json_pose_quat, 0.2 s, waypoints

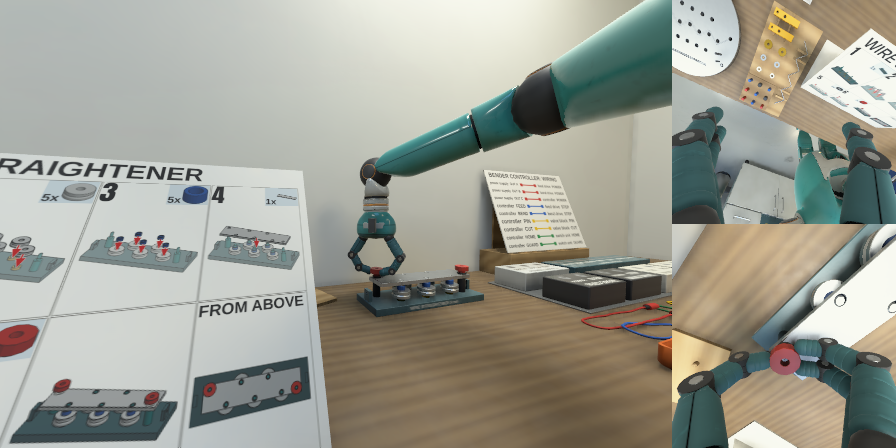R 502 -472 66, -1 -1 -100, -90 -44 1, 20, tips 0 -20 129, 12 18 131, -12 17 130. L 487 283 377, 0 0 -100, 0 -100 0, 126, tips 0 75 145, 12 -74 147, -12 -74 147. Base. Head -41 2. Camera 176 -60 204, 75 -66 -4, -66 -75 0
{"right": {"position": [0.502, -0.472, 0.066], "rotation": [0.006, 0.849, -0.528, -0.004], "gripper": 0.020, "thumb": [0.000, -0.020, 0.129], "index": [0.012, 0.018, 0.131], "middle": [-0.012, 0.017, 0.130]}, "left": {"position": [0.487, 0.283, 0.377], "rotation": [0.000, -1.000, -0.001, 0.001], "gripper": 0.126, "thumb": [0.000, 0.075, 0.145], "index": [0.012, -0.074, 0.147], "middle": [-0.012, -0.074, 0.147]}, "base": [0.000, 0.000, 0.000], "head": [-0.721, 0.037]}

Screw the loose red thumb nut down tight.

{"right": {"rotation": [0.005, 0.851, -0.525, -0.004], "gripper": 0.006, "thumb": [0.000, -0.016, 0.128], "index": [0.012, 0.014, 0.129], "middle": [-0.012, 0.014, 0.129]}, "head": [-0.720, 0.037]}
